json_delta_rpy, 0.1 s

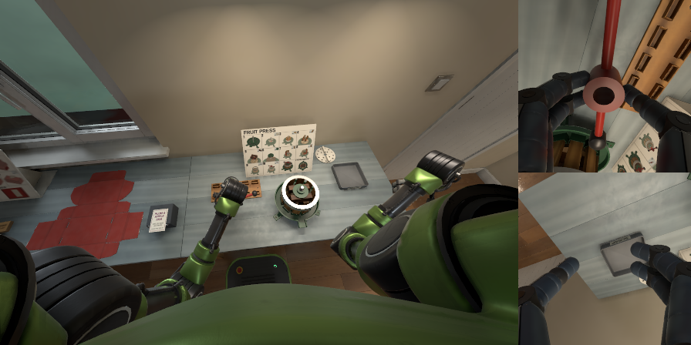R 337 -628 312, 17 -4 -98, 27 96 1, 55, tips 0 -37 145, 12 36 147, -12 36 147. L 426 70 182, 0 0 -100, 96 27 0, 31, tips 0 25 144, 12 -23 147, -12 -22 146. Base. Head -6 59. Camera 101 -8 950, 51 -5 -86, -10 -99 0

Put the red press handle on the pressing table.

{"left": {"position": {"x": 0.2, "y": 17.0, "z": -15.1}, "grip": 0.13}}
